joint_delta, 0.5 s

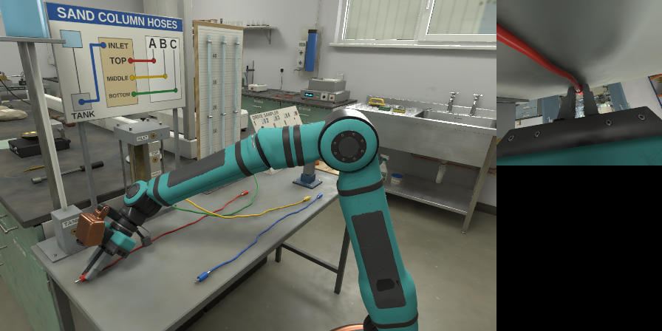R joints -26 16 102 60 52 -98, 701 486 835, 1 77 -64, -100 1 0, 14. Base. Camera 26 725 1371, 57 -74 -36, -78 -62 4

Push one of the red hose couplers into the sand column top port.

R499492490487504525486 B500500500
